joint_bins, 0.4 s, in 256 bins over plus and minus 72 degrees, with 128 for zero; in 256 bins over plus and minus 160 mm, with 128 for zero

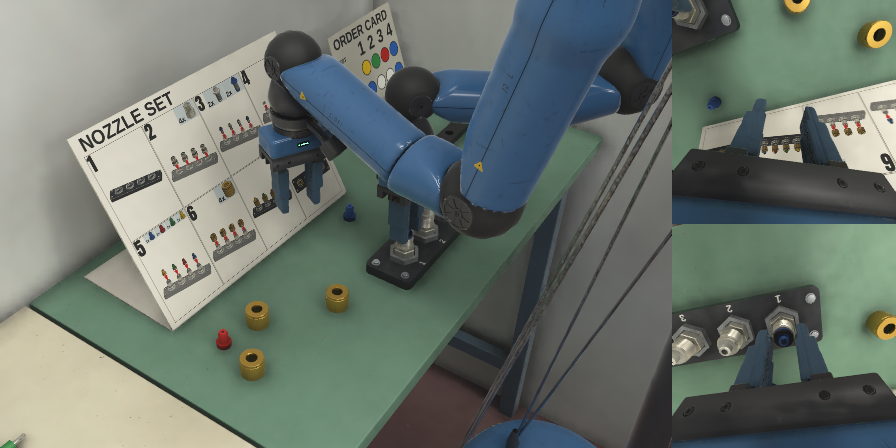R joints -46 2 96 2 -99 47, 329 57 71, -3 3 -100, 0 100 3, 29. L joints -10 7 100 0 -107 -18, 466 144 122, 0 0 -100, 47 88 0, 40. Torso joints 831. Base. Camera -109 891 812, 44 -65 -62, -82 -57 1

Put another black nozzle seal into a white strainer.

128 128 129 128 127 128 108 128 128 128 128 128 128 109 128 128 128 128
